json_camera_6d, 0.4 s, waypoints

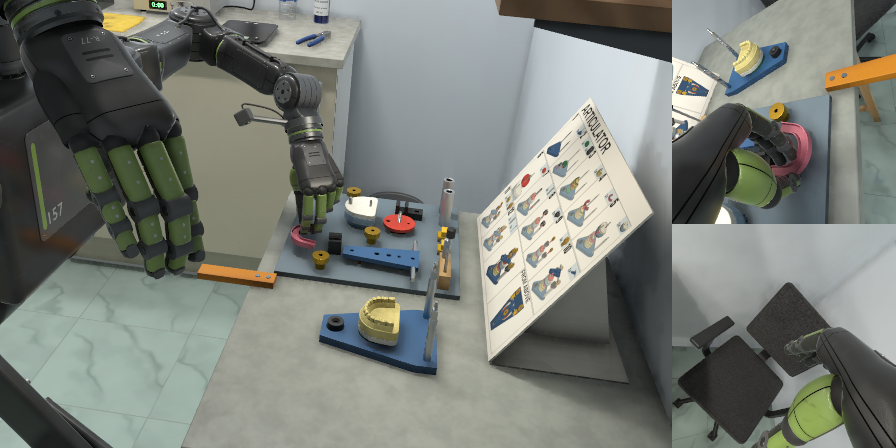R -146 -5 525, -7 87 49, 73 38 -57, 96, tips 15 -12 123, 21 106 124, 4 106 125, -13 107 122, -28 104 102. L -51 -2 1211, -7 87 50, -39 -48 78, 11, tips 15 -34 124, 24 -59 125, 7 -61 126, -10 -41 58, -21 -41 52. Base. Camera 645, 7 -87 -49
{"right": {"position": [-0.146, -0.005, 0.525], "rotation": [0.683, -0.320, 0.657, 0.727, 0.381, -0.571], "gripper": 0.096, "thumb": [0.015, -0.012, 0.123], "index": [0.021, 0.106, 0.124], "middle": [0.004, 0.106, 0.125], "ring": [-0.013, 0.107, 0.122], "little": [-0.028, 0.104, 0.102]}, "left": {"position": [-0.051, -0.002, 1.211], "rotation": [-0.917, 0.143, -0.372, -0.393, -0.479, 0.785], "gripper": 0.011, "thumb": [0.015, -0.034, 0.124], "index": [0.024, -0.059, 0.125], "middle": [0.007, -0.061, 0.126], "ring": [-0.010, -0.041, 0.058], "little": [-0.021, -0.041, 0.052]}, "base": [0.000, 0.000, 0.000]}

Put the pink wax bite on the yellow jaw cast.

{"right": {"position": [-0.146, -0.005, 0.525], "rotation": [0.683, -0.321, 0.656, 0.727, 0.381, -0.571], "gripper": 0.096, "thumb": [0.015, -0.012, 0.123], "index": [0.021, 0.106, 0.124], "middle": [0.004, 0.106, 0.125], "ring": [-0.013, 0.107, 0.122], "little": [-0.028, 0.104, 0.102]}, "left": {"position": [-0.048, -0.005, 1.202], "rotation": [-0.917, 0.142, -0.372, -0.393, -0.480, 0.785], "gripper": 0.000, "thumb": [0.016, -0.044, 0.121], "index": [0.023, -0.054, 0.124], "middle": [0.006, -0.055, 0.123], "ring": [-0.011, -0.042, 0.057], "little": [-0.021, -0.042, 0.051]}, "base": [0.000, 0.000, 0.000]}
